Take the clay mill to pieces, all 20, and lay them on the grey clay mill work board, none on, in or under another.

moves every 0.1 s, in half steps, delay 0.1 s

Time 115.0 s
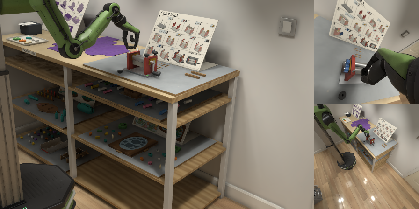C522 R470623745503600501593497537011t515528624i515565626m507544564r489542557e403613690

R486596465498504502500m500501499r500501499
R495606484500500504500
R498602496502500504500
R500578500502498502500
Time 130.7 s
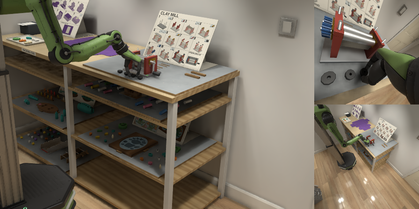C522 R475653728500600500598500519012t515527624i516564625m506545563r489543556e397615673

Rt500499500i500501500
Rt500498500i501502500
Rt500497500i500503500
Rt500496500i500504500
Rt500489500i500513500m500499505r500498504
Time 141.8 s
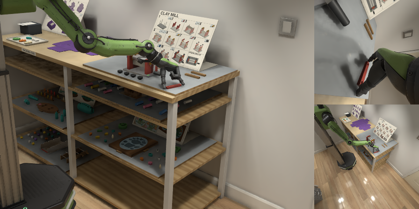C522 R525654694531583454583500556068t515490624i515603624m506544572r490541564e425599675

hold
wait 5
R500486500
R500464500498502498500
R500436500496502496500
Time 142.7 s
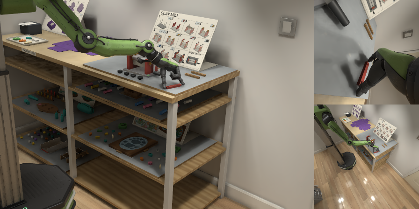C522 R525653695531583454583500556068t515490624i515603624m506543574r490540566e425599674

R500410502496502494500
R489400517496502496500
R468410540498498498500
R449434562500490500500
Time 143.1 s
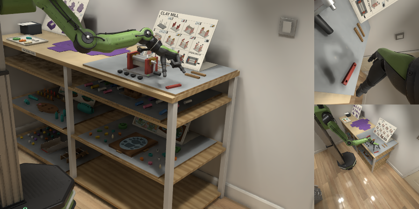C522 R524636696533581451584499555068t515490624i515603624m506543574r490540566e425598670

R436462579504486502500
R430478587508486504500
R428484591510486506500
R430484591512486507500
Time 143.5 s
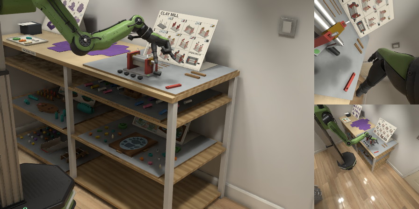C522 R512626711536582457579498562068t515490624i515603624m506543574r490540566e420602672

R430484591512488509500
R430486591515490511500
R430484591515490513500
R430484591515490515500
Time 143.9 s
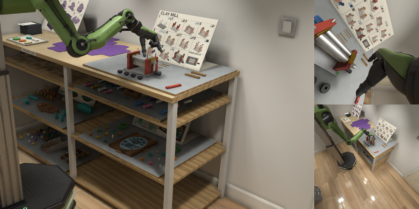C522 R497623730535588468573496568068t515490624i515603624m506543574r490540566e414607682

R430482591513490517500
R430484591513488519500
R432486591513488519500
R444502577509490518500
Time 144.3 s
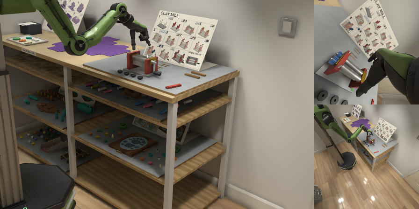C522 R483620749526594479568498574068t515490624i515603624m506543574r490540566e409609697

R464524548507494512500
R481534523
R492522508502498502500
hold
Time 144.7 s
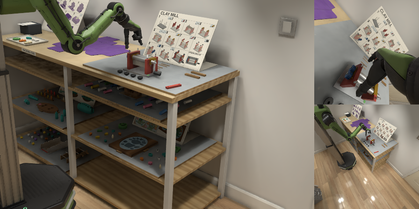C522 R474623760518597485564500577068t515490624i515603624m506543574r490540566e404610705

hold
R500514500
R500528500
R500536498500500502500
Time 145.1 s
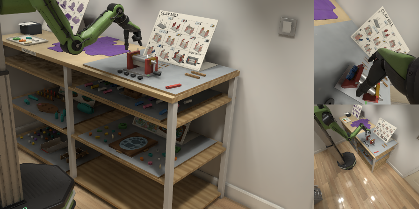C522 R474625761519597485564499577068t515490624i515603624m506543574r490540566e403611705

R500534500
R500522500
hold
hold
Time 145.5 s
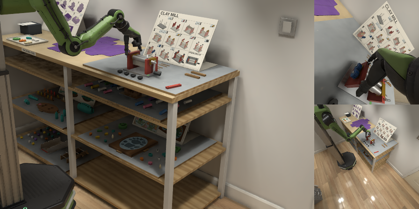C522 R474631761518597485564500577068t515490624i515603624m506543574r490540566e401612704

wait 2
Rt500506501i500492501
hold
Rt500505500i500493500
Rt500503500i500499500
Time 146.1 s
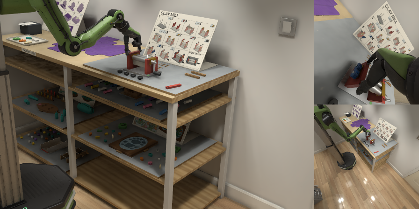C522 R474631761518597485564500577060t515495625i515597625m506543574r490540566e401612703

Rt500503499
Rt499500500i500498501
Rt500504501i500491501r500500499
Rt500510502i500485501m500500497r500500497
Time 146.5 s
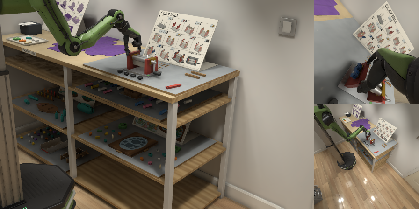C522 R474631761518597485564500577057t515497624i515597625m506543574r490540566e401612703

Rt501515502i501482501
Ri501484501m500500497r500500497
R498488498m500500497r500500497
R498468500m500500497
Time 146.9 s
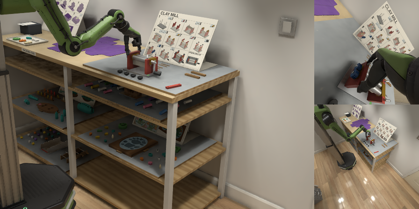C522 R474631761518597485564500577055t515498625i515594625m506543571r490540563e401612704

R500450504t500514501m500500497r500500497
R500440508500498500500m500500497
R505458532502494502500m500500497r500501497
R511496570504490502500
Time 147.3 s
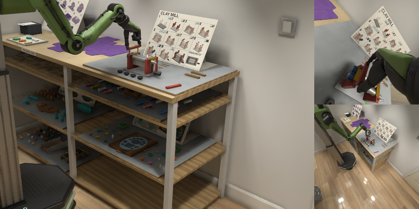C522 R474622761518597485563500577055t515498625i515594625m506543567r490540559e404610706

R517528599506486504500m500501497r500501498
R517538609504484504500
R515552601502486504500
R510574582502488502500m500501499r500501499
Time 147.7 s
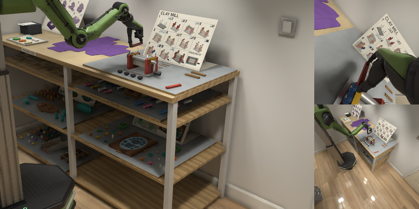C522 R477625779516598489556499583056t515498625i515594625m506544563r490542557e407604718

R505596554502492500500
R499606524500496500500
R498596506
R498570500
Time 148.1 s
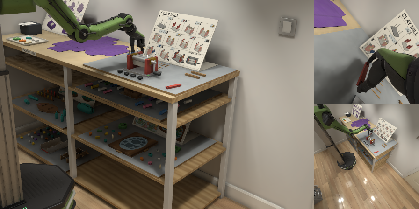C522 R479643791515598490551501586056t515498625i515594625m506545563r490542556e408600724

R498540500
R498518500
hold
hold
